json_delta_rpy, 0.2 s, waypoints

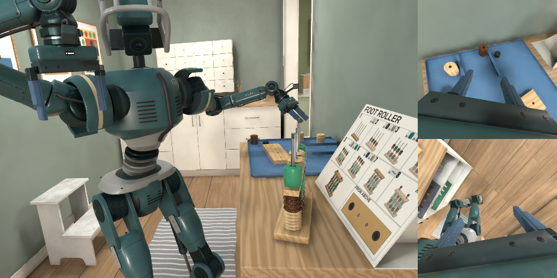R 259 -326 346, 0 0 -100, 0 -100 0, 110. L 297 670 149, 73 5 -68, 8 -100 0, 62. Base. Camera 841 -560 408, -66 71 -25, 74 67 -7

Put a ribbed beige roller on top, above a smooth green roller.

{"right": {"position": {"x": 0.2, "y": 0.1, "z": -0.1}}, "left": {"position": {"x": -29.3, "y": 41.8, "z": -8.7}, "rotation": {"roll": 0.5, "pitch": 0.2, "yaw": 1.1}}}
